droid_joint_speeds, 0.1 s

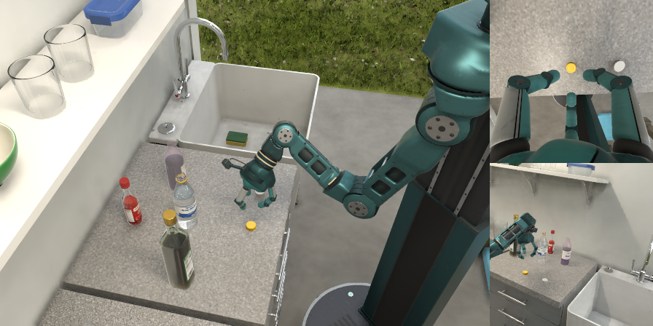R joints 62 14 111 41 -99 118, 340 -325 128, 11 -14 -98, -97 -23 -8, 44, tips 0 -30 152, 26 15 152, -26 15 152. Torso joints 789. Camera 798 384 1120, -37 -60 -71, -85 53 -1

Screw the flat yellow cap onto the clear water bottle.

[0.00, 0.03, 0.00, 0.00, -0.02, 0.02, 0.70, 0.000, 0.000, 0.000, 0.000, 0.000, 0.000, 0.000, 0.000, 0.000, -0.100]
